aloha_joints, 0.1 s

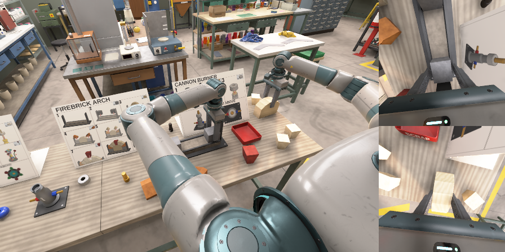R joints 68 54 -61 85 -104 99 -62, 649 -444 82, 0 0 -100, 100 0 0, 54. L joints 84 13 -90 93 83 -89 -14, 585 -26 66, 0 0 -100, 100 -8 0, 70. Torso joints 729. Base. Camera 51 313 693, 68 -28 -68, -41 -91 -4
[1.461, 0.224, -1.571, 1.631, 1.456, -1.551, -0.241, 0.55, 1.193, 0.936, -1.073, 1.489, -1.811, 1.735, -1.091, 0.42, 0.729, 0.000, 0.000, 0.000]

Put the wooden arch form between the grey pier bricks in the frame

[1.472, 0.227, -1.564, 1.638, 1.467, -1.561, -0.238, 0.62, 1.252, 0.934, -1.058, 1.501, -1.784, 1.803, -1.074, 0.34, 0.729, 0.000, 0.000, 0.000]
